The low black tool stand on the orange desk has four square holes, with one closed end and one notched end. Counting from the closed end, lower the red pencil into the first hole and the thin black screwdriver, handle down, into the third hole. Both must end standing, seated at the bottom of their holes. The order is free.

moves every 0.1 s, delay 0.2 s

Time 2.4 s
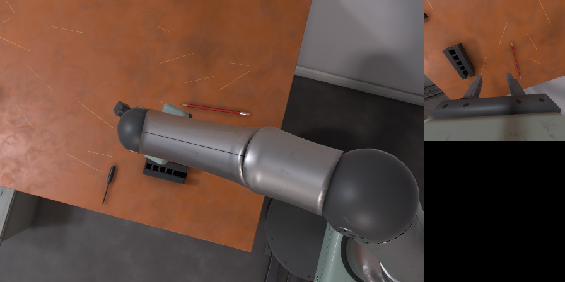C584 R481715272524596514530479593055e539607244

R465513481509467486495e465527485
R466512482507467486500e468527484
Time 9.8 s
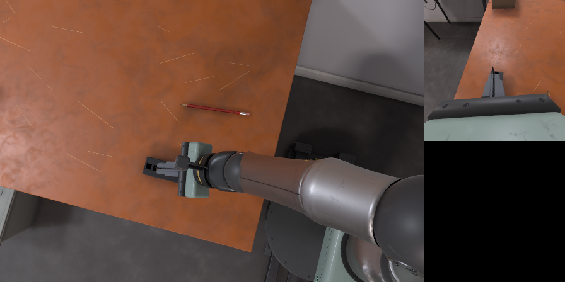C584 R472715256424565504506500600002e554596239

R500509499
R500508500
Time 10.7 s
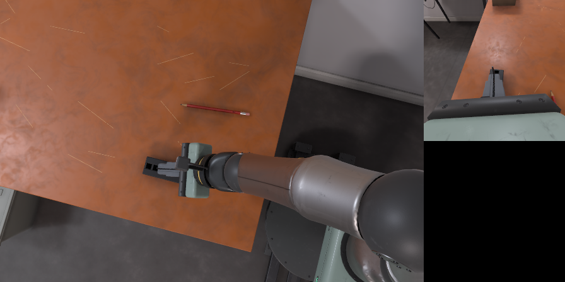C584 R472719256424565504505500600002e551599241

R500513500
R500511500
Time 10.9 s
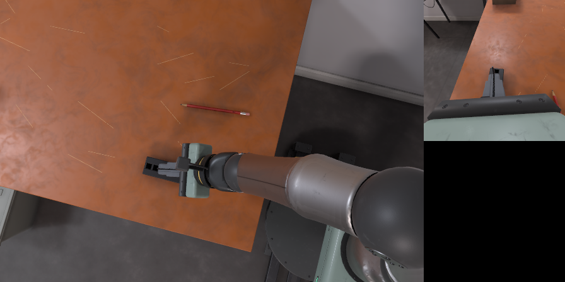C584 R471722256424565504505500600002e548600242

R500507500
hold
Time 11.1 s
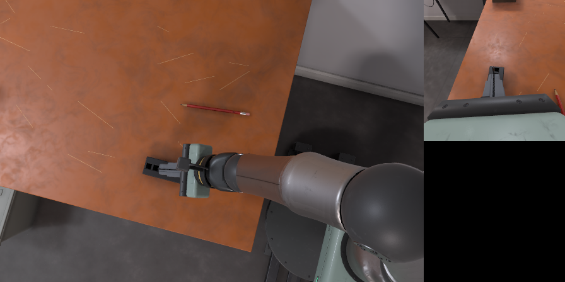C584 R472724256424565504505500600002e547601243

R500501500
hold
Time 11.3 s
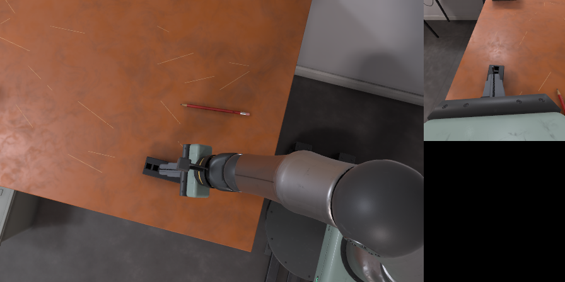C584 R472725256424565504505500600002e546602243

hold
R500500500500500500538
hold
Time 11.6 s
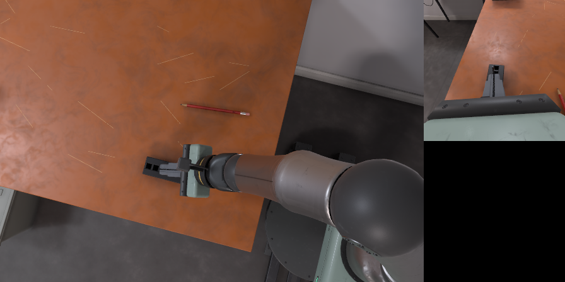C584 R472726256424565504505500600002e546603243

hold
hold
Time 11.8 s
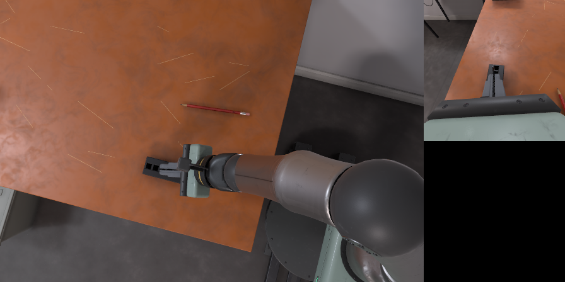C584 R472726256424565504505500600017e546603243

R500499500
R500495500502498500500
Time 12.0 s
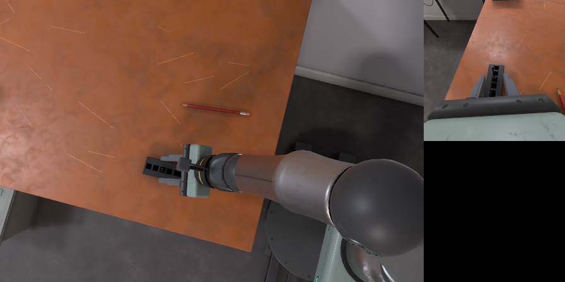C584 R472726256424565504505500600040e546603243

R502490501504495499500
R507488504510487498500
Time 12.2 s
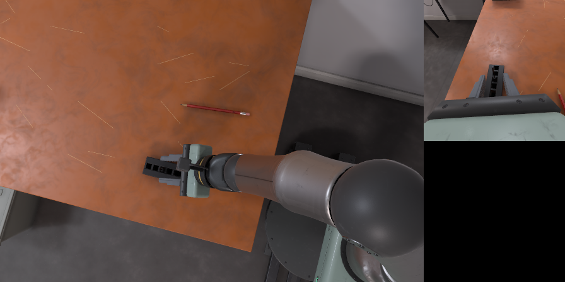C584 R472725256424565504504499600040e546602243

R512489507516478497500
R514494510521472497500
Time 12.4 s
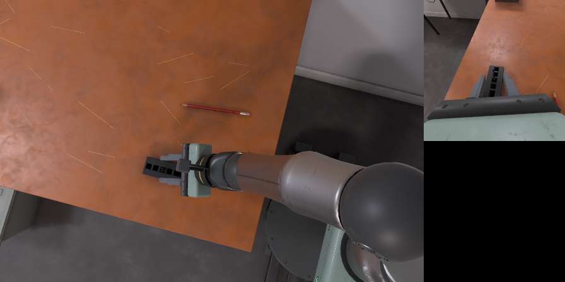C584 R473722257425566502495492600040e549600242

R515499511523470497500
R516501512524469497500
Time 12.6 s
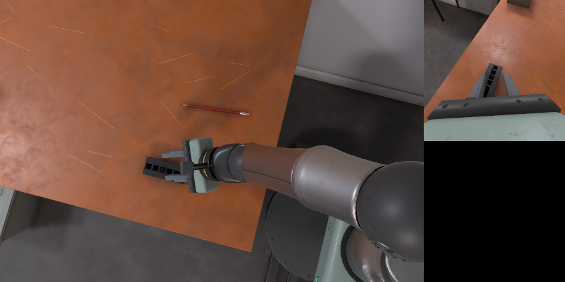C584 R475720259426567498480481596040e551599243

R517502513524468498500
R516503513524468499500
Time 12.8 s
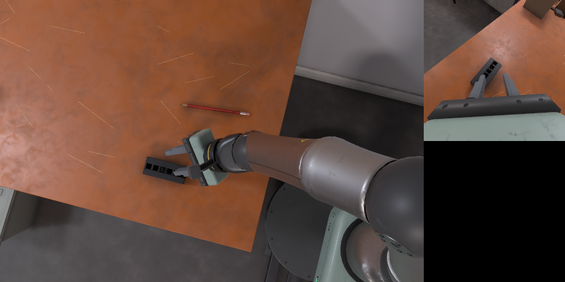C584 R479721261429570493457465583040e554598244

R516504514525469499500
R517504515525469500500
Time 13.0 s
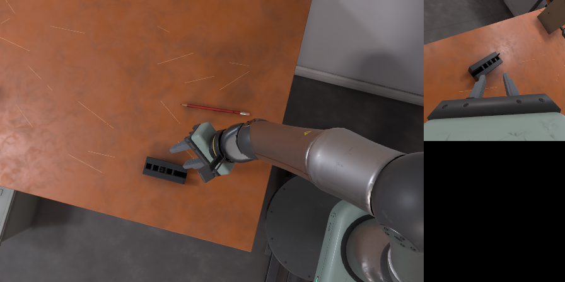C584 R483721265432573488435448556040e555598245

R517504516525469500500
R517505516525469501500
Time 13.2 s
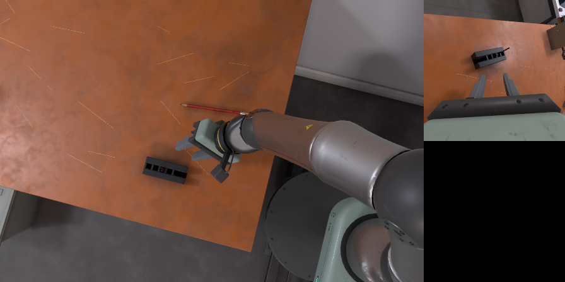C584 R487722268435575487425440527040e556598246

R517505517525469502500
R517505519526470502500
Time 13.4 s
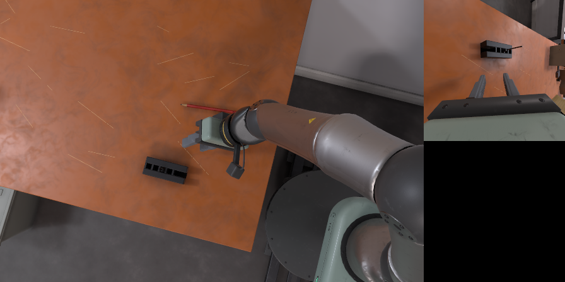C584 R491723272438577486423437496040e556599247

R517505519527470502500
R517506519528471503500
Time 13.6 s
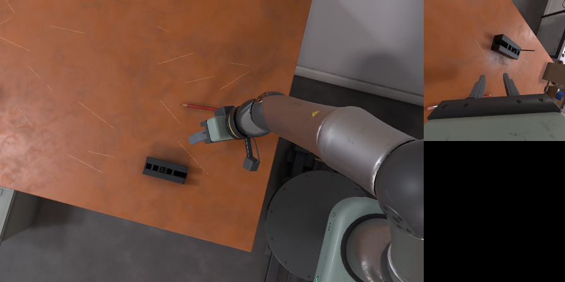C584 R494724275439578486426438473040e556599248

R517507521528472503500
R517507522529473503500
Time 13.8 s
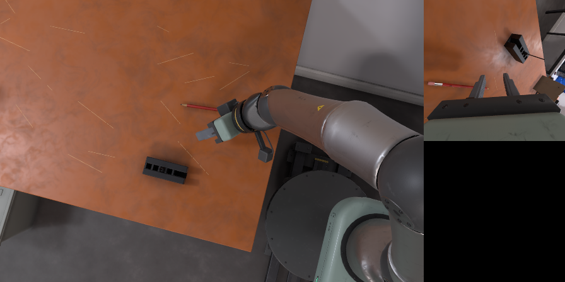C584 R498726281440579490441448438040e558599250

R516508523530474503500
R514510522529477502500
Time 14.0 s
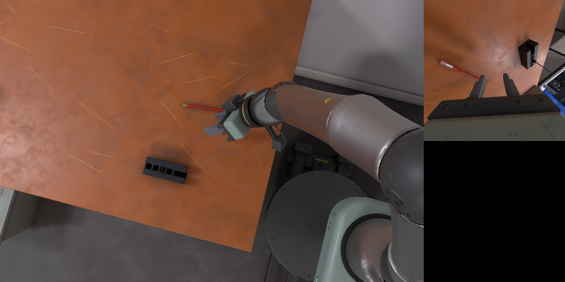C584 R501727284440580494453459422040e558600251

R510512519526481502500
R506511513518487501500
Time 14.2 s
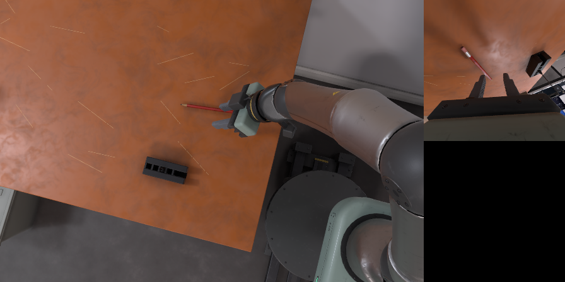C584 R505729291438578502474482405040e558601255

R502509507510493500500
R500505503505497500500
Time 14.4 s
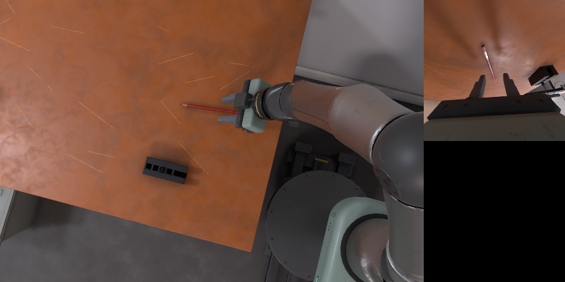C584 R507732294437577507484496401040e556603257

hold
hold
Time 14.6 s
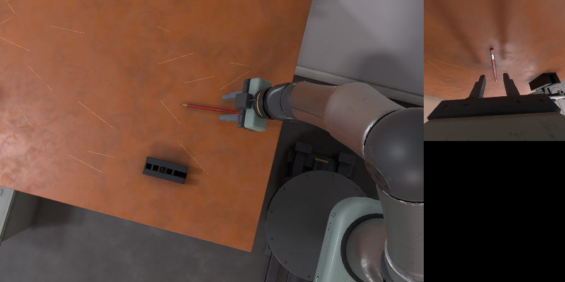C584 R507733295436577508487500401040e555604257

hold
hold
hold
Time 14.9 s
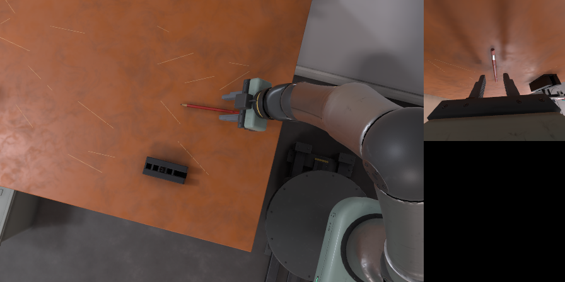C584 R507733295436577509487500401040e555604257

R499500499
hold
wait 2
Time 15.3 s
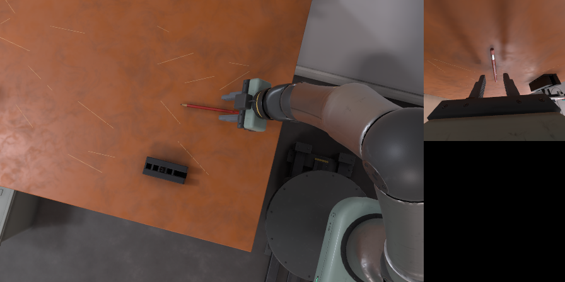C584 R507733294436577509487500401040e555604257

R499505500
R497510500500500500490
R497510500
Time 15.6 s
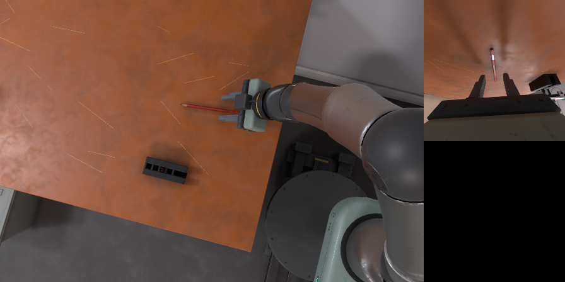C584 R507733294436577509487500401040e555604257

R499507499
R500505500500501500500
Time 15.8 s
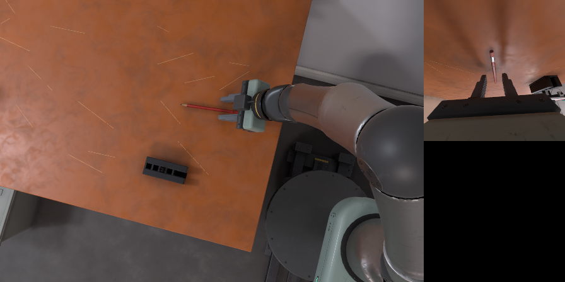C584 R506735294436577509487500401030e554606259

R500503500
hold
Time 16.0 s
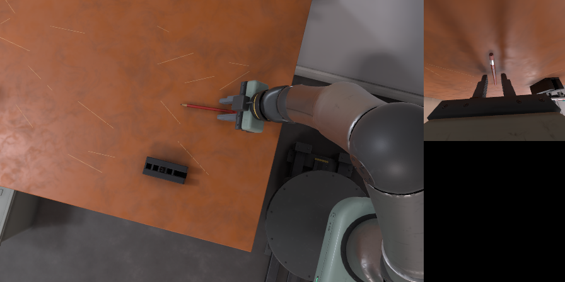C584 R506737294436577509487500401030e552607260

hold
R500500500500500500470
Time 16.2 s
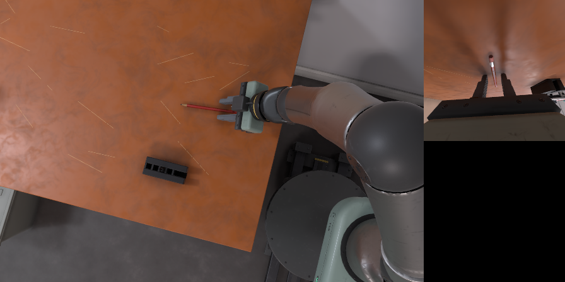C584 R506738294436577509486500401030e552608260

hold
hold
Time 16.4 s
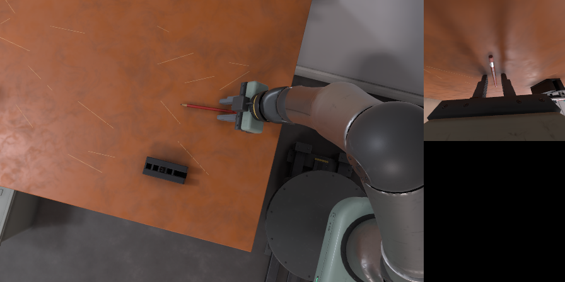C584 R506738294437577509486500401030e552608260

hold
hold
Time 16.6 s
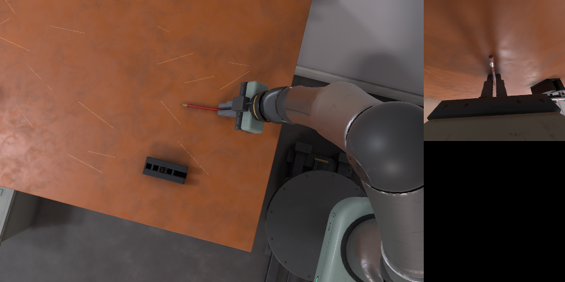C584 R506738294436577509486500401006e552608260

hold
hold
hold
R501501500
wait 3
R500497500499500500500
R499493499497501500500
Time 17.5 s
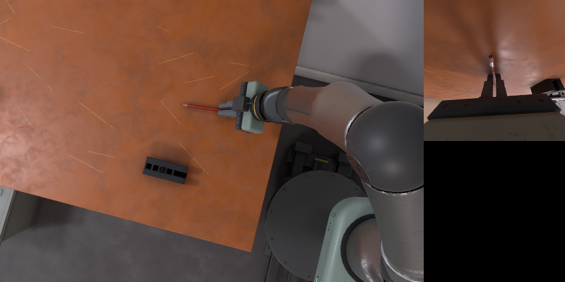C584 R506738294436577509486500401006e552608260

R496487494491505501500
R492482488485510501500
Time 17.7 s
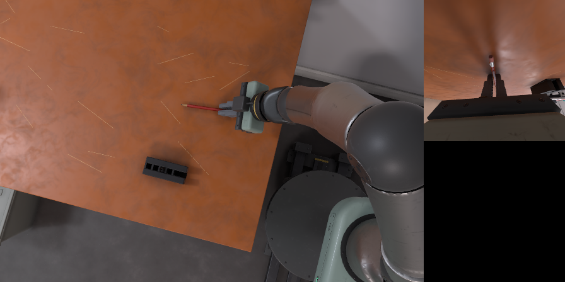C584 R506737294436577508486499401006e553606259

R486479480477516500500
R480478473471520500500
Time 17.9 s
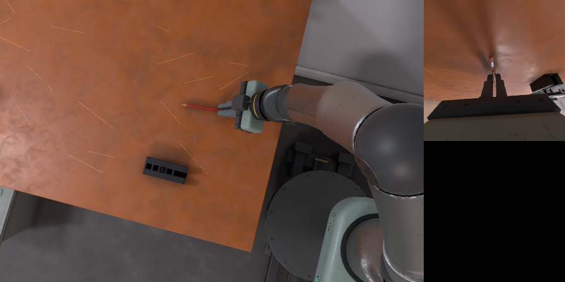C584 R505733292436577505481490402006e556604257

R476479471469523500500
R474480471469525499500
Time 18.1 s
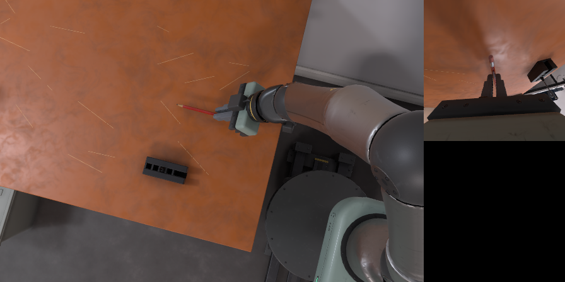C584 R502730289437577500471477407006e557602256

R473480471470526498500
R472479472470527498500
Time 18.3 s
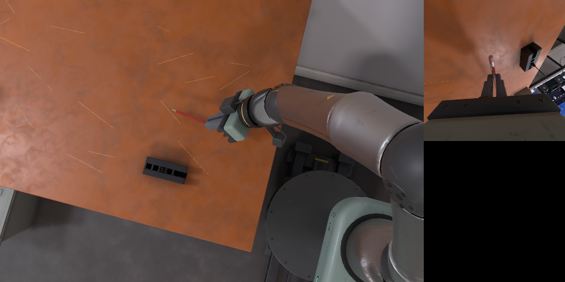C584 R495724280436577492452452426006e559599250

R471480474471528498500
R472481477472528498500
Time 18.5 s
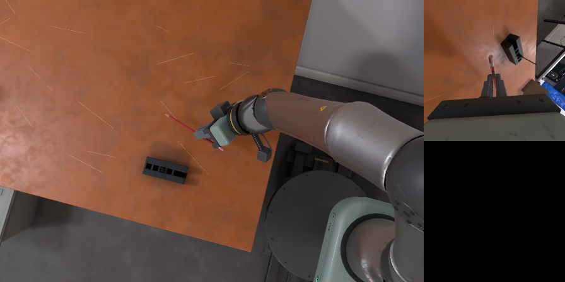C584 R491721276436576489441442443006e559598248

R472481480472529498500
R473481484473530498500
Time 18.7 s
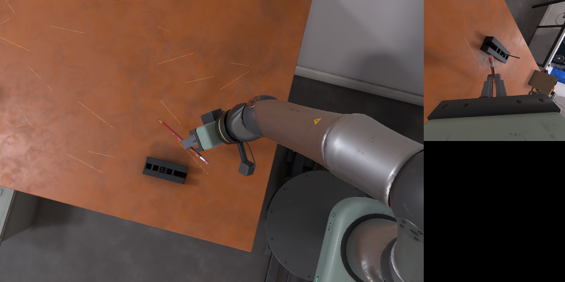C584 R485716270435574486431434471006e559596245

R475483486473530498500
R477484488474530499500
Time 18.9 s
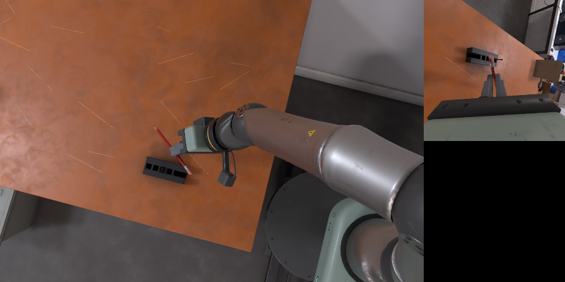C584 R478712265433572485427432502006e559595242

R479485492475530500500
R482486494475530500500
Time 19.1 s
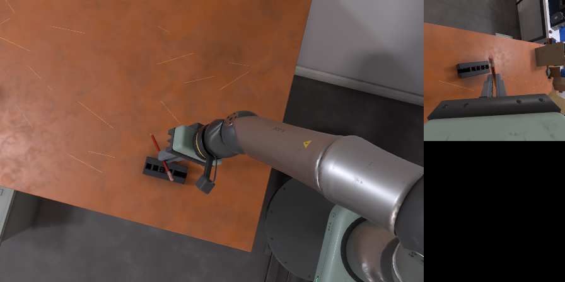C584 R473708262431571486429437532006e559595240

R485488497475531500500
R489491498476531501500
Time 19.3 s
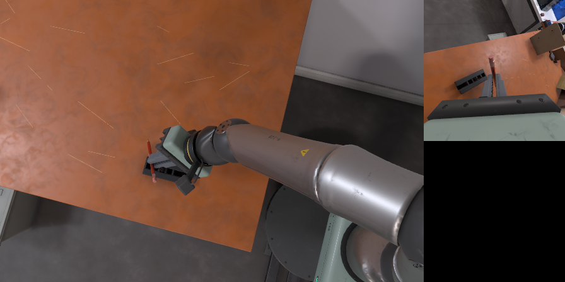C584 R467704259427568490443449565006e560594237

R493493499476531502500
R497496501477530502500
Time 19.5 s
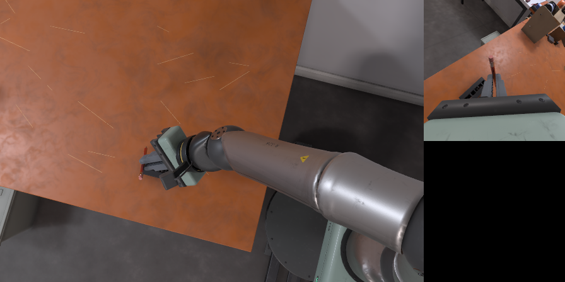C584 R465702259426567493457460581006e560593236

R501502501481526502500
R503507499485521502500
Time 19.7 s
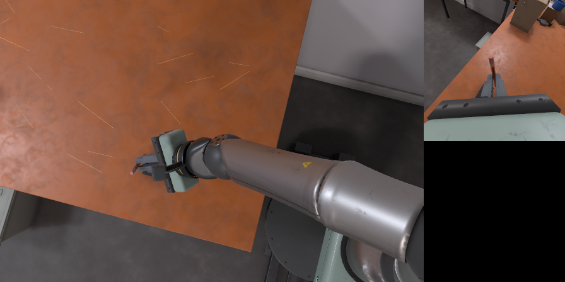C584 R463700258424565499479477595006e560593235

R503508500492512501500
R501506500497504501500
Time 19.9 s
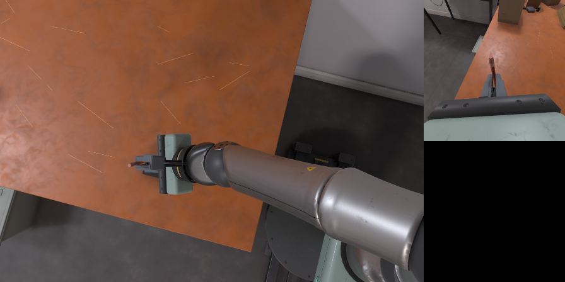C584 R463701258424564506503495600006e559592233

R500504500499501500500
hold
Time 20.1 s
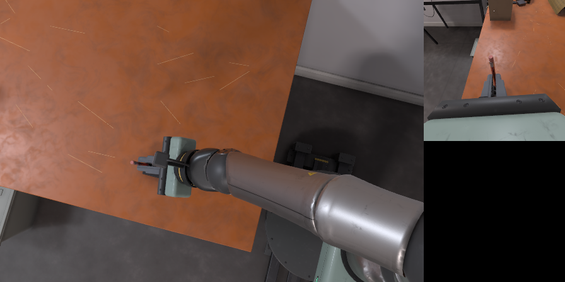C584 R464703258424564508510499599006e558593233

hold
R500503500
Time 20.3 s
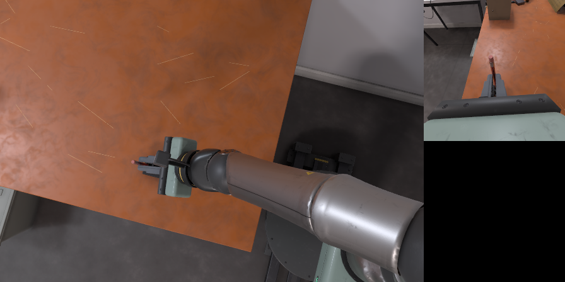C584 R464703258424564508511500599006e558593233

R500506500
R500508500
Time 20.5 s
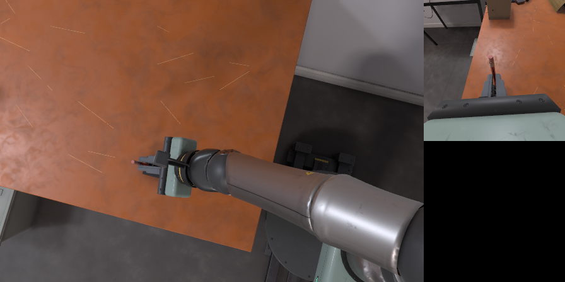C584 R464703258424564508511500599006e558593233

R500509499
R499511498501500500500
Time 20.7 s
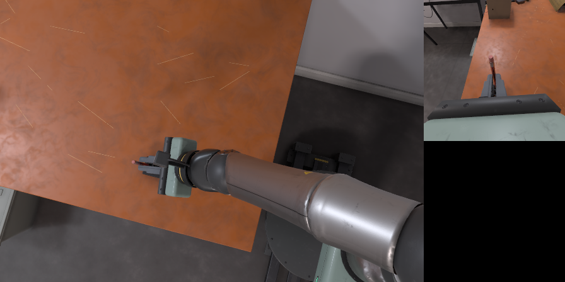C584 R464705258424564508511500599006e557593233

R498512498502500498500
R497512498502500497500
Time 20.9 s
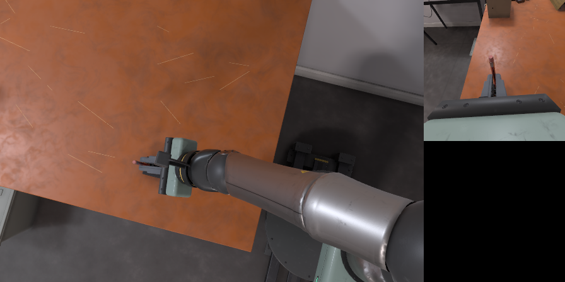C584 R464707258424564508511500599006e555594233

R496512498502500497500
R497509499
